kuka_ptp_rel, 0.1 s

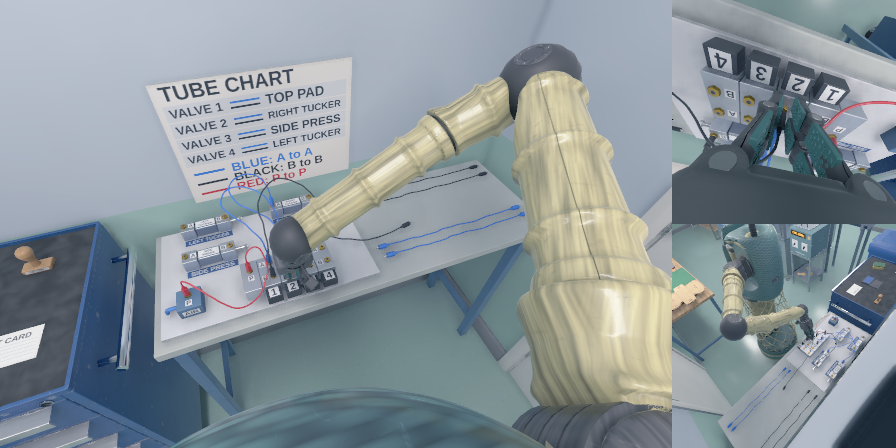R joints 103 34 54 128 -125 -64 103, 609 -66 91, 38 1 -92, -3 100 -1, 14. Torso joints 768. Base. Head -18 47. Camera 124 -25 766, 65 -21 -73, -31 -95 0

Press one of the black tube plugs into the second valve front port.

PTP_REL {A1 -0.17, A2 -0.09, A3 -0.09, A4 -0.05, A5 -0.26, A6 0.02, A7 0.18}
GRIP(0.0)
